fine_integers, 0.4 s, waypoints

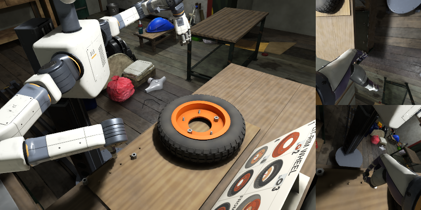R 261 -330 61, 0 0 -100, -48 88 0, 5, tips 15 32 124, 16 58 125, 7 44 66, -10 41 58, -21 40 53. L 461 407 226, 4 73 -69, -27 67 70, 96, tips 15 12 123, 21 -105 124, 4 -106 125, -13 -107 121, -28 -104 103. Base. Camera 543 -835 700, -15 77 -62, 99 14 -7
26069,-33012,6146,7757,-30438,-14,480,1499,3160,12388,1574,5832,12535,654,4449,6619,-962,4083,5810,-2112,3953,5290,46091,40739,22594,-3475,27398,11752,9600,1485,1194,12275,2114,-10548,12409,368,-10625,12514,-1252,-10706,12124,-2842,-10387,10256,0,0,0

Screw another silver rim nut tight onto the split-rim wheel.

29406,-30278,14337,5884,-30810,-19,0,1614,4500,11944,1813,4497,12055,657,4451,6251,-972,4117,5751,-2111,4051,5156,46080,40758,22591,-3477,27397,11746,9600,1490,1203,12272,2109,-10567,12402,382,-10558,12507,-1246,-10710,12119,-2844,-10399,10250,2,0,-2
